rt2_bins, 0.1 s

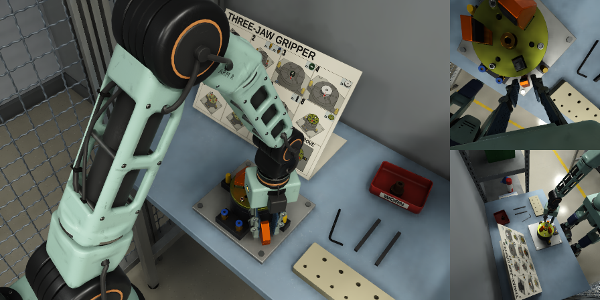R 409 -45 58, 0 0 -100, 81 -59 0, 32. Base. Camera -28 -317 867, 50 45 -74, 67 -74 1

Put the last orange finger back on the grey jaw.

0 128 128 125 128 128 128 196 128 128 128
